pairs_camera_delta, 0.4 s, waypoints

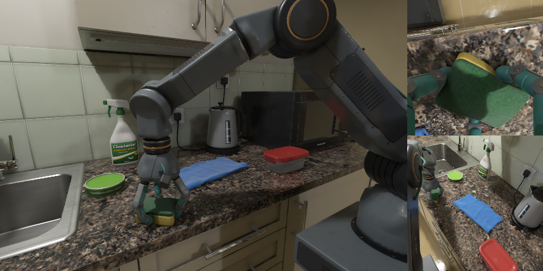R -101 180 468, 1 97 22, -99 -2 16, 57, tips 0 -37 146, 32 18 146, -32 18 146. Camera 297, -2 -97 -22

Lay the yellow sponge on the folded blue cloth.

position x=+0 y=-18 z=-3 grip=-28 thumb thumb_x=+0 thumb_y=+13 thumb_z=-3 index index_x=-16 index_y=-9 index_z=-4 middle middle_x=+16 middle_y=-9 middle_z=-4
